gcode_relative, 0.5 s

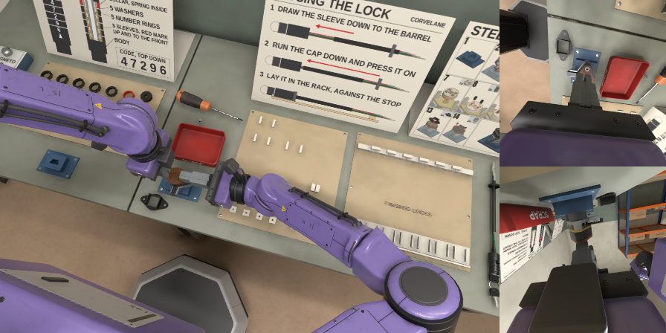R 398 11 85, -7 98 -20, -100 -7 -1, 0. L 387 60 114, 0 0 -100, 100 7 0, 3. Base. Camera 218 -217 787, 34 13 -93, 34 -94 0

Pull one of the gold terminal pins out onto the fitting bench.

T2 G91 G1 X56.2 Y52.8 Z-19.4 A0.0 B0.0 C0.0 S0.1
